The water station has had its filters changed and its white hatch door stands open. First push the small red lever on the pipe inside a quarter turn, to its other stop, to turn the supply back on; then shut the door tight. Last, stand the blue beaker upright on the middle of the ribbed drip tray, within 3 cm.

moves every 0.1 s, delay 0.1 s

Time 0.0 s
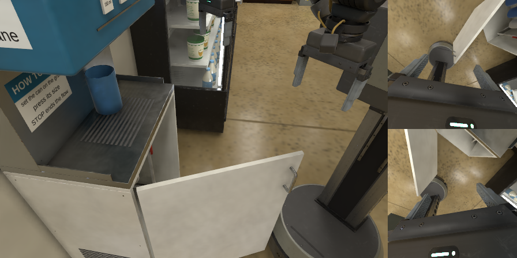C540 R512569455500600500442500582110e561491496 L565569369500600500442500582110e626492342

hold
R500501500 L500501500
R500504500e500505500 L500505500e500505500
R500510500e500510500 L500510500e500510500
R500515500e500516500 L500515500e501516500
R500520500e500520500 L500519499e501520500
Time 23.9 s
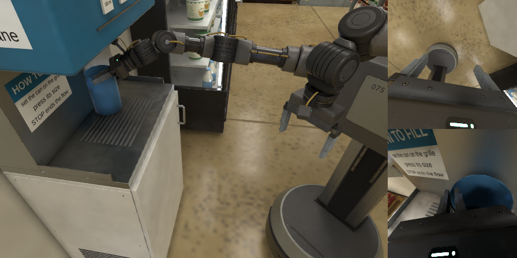C540 R403605451412538472470500595012e525589484 L565604369500600500442500582110e626527342

R511482486
R520489477
R526495471e507506520
R526498471499499500500e505504516
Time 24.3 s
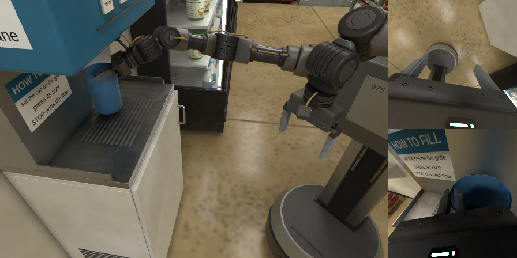C540 R408599446412538473470500595011e525588487 L565604369500600500442500582110e626527342

R525501471e503504511
R523504473500499500500e502506507
R516507482e501506505
R508511491e502505504
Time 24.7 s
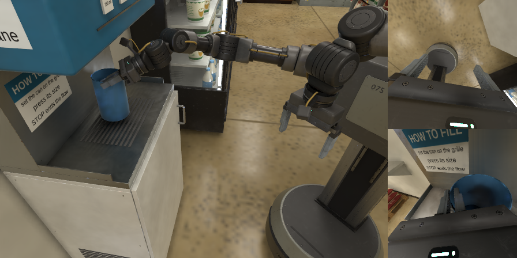C540 R418601434412538472469500595010e527591492 L565604369500600500442500582110e626528343

R502513497e500506502
R500511499
R500507500
hold
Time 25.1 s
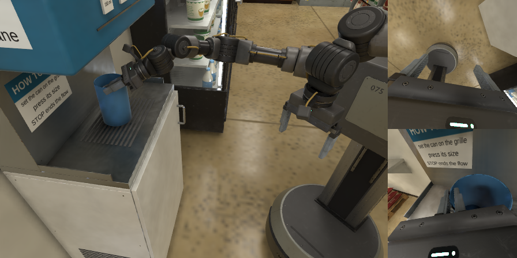C540 R419604433412538471469500595010e527592493 L565604369500600500442500582110e626528343

hold
hold
R499501500
hold
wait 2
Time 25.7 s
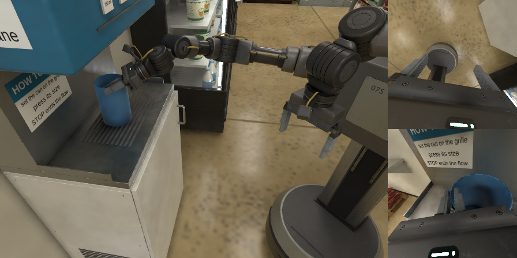C540 R419604433412538471469500595010e527592492 L565604369500600500442500582110e626528343

R500500500
hold
hold
hold
hold
R500500500500500500523
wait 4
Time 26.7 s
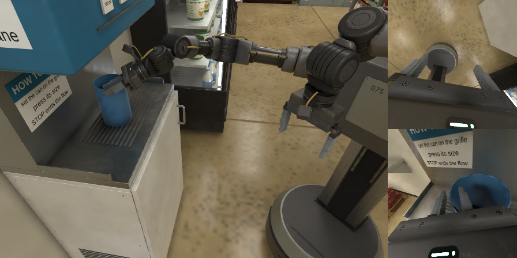C540 R419605433412538472469500595034e527592492 L565604369500600500442500582110e626528343

hold
R504495501
R509487504
R519481507500500500515
R531478511
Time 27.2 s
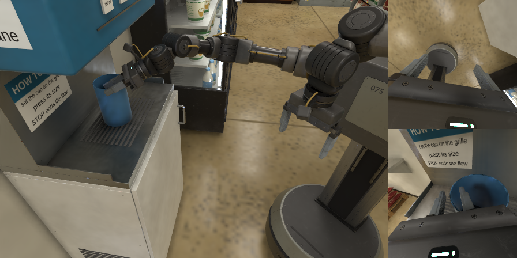C540 R420603434412538471469500595033e527592493 L565604369500600500442500582110e626528343

R543483514500500500540
R552488517500500500531
R555493517500500500540
R555494517500500500527
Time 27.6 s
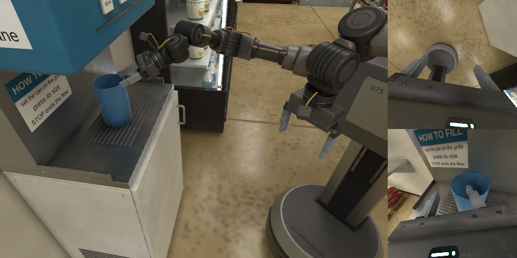C540 R435596439412537472469500595072e533591505 L565604369500600500442500582110e626528343

R549496515500500500524
R538497512
R524499508
R511499503
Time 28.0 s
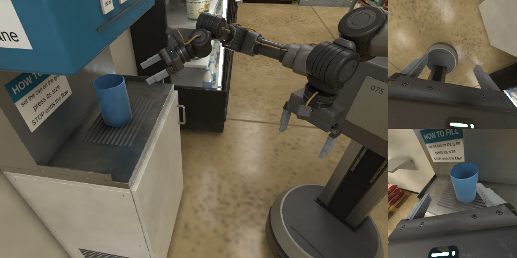C540 R454594445411537472470500595110e540591517 L565604369500600500442500582110e626528343

R503500500
hold
hold
hold
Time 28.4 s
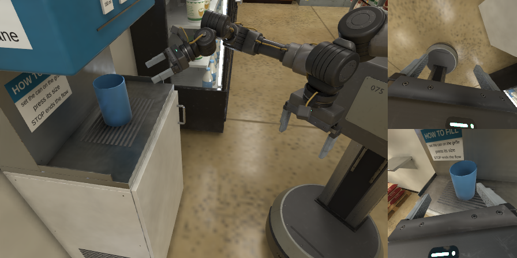C540 R457594446412537472469500595110e541591518 L565604369500600500442500582110e626528343

hold
hold
hold
hold
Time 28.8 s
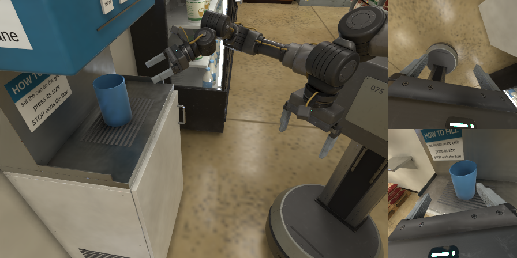C540 R457594446412537472469500595110e541591518 L565604369500600500442500582110e626528343

hold
hold
hold
hold
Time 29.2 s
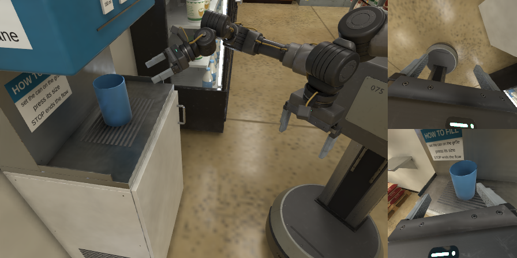C540 R457594446412537472469500595110e541591518 L565604369500600500442500582110e626528343

done
